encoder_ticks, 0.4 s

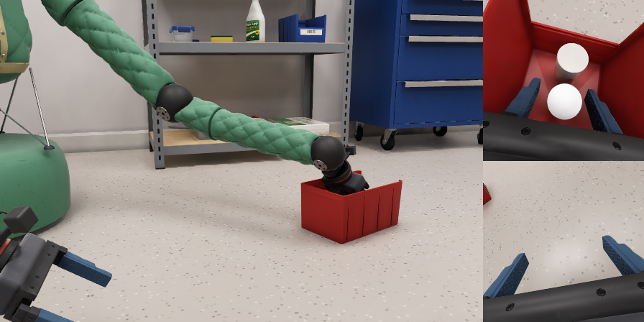R joints 9 7 8 90 52 -65 132, 816 -270 116, 61 57 -55, 61 -78 -13, 110. L joints 39 20 -25 49 -8 -71 -100, 961 508 51, 25 57 -78, 91 -41 0, 66. Torso joints 154. Camera 1250 -624 426, -49 85 -21, 87 50 -1
2156,2133,2136,3075,2636,1309,3549,110,2486,2273,1763,2609,1959,1235,911,66,154

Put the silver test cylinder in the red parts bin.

2156,2133,2136,3074,2637,1309,3549,110,2474,2284,1772,2679,1965,1181,896,66,154
